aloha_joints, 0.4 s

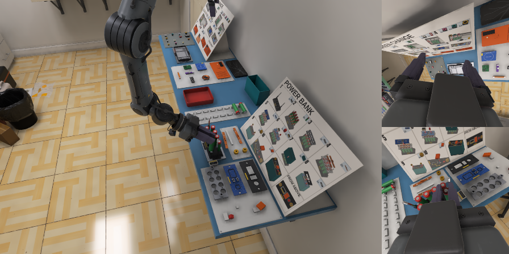R joints -37 31 -46 63 65 8 67, 109 -437 925, 82 -31 -48, -35 -94 0, 17. L joints -24 29 -12 125 5 -90 -8, 325 329 1114, 20 30 -93, -41 -84 -35, 94. Torso joints 756. Base. Camera -84 -1002 1622, 14 67 -73, 98 -20 0
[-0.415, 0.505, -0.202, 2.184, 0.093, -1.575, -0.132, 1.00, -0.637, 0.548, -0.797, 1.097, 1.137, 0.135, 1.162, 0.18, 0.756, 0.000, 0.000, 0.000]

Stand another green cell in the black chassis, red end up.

[-0.415, 0.504, -0.201, 2.185, 0.093, -1.575, -0.132, 1.00, -0.633, 0.546, -0.796, 1.089, 1.134, 0.137, 1.164, 0.00, 0.756, 0.000, 0.000, 0.000]
